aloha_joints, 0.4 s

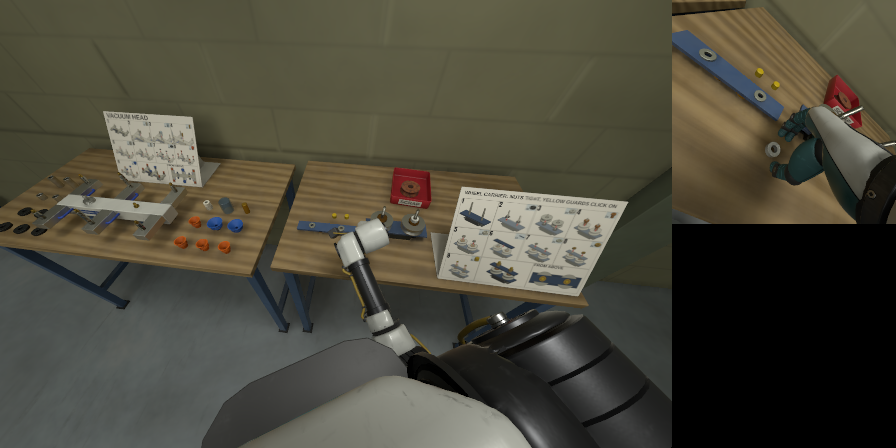R joints 3 1 103 -16 -73 28, 451 -285 35, 0 -1 -100, 89 -46 1, 41, tips 15 19 124, 24 75 125, 6 75 126, -10 40 66, -21 39 60. Torso joints 443. Base. Head -22 50. Camera 63 -32 692, 60 -24 -77, -37 -93 0
[0.051, 0.019, 1.803, -0.287, -1.274, 0.487, 0.43, 0.015, 0.019, 0.124, 0.024, 0.075, 0.125, 0.006, 0.075, 0.126, -0.010, 0.040, 0.066, -0.021, 0.039, 0.060, 0.443, 0.000, 0.000, 0.000, -0.384, 0.872]

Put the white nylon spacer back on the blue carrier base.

[0.054, 0.024, 1.799, -0.283, -1.273, 0.489, 0.43, 0.015, 0.019, 0.124, 0.023, 0.075, 0.126, 0.006, 0.075, 0.126, -0.010, 0.040, 0.066, -0.021, 0.039, 0.060, 0.443, 0.000, 0.000, 0.000, -0.384, 0.872]
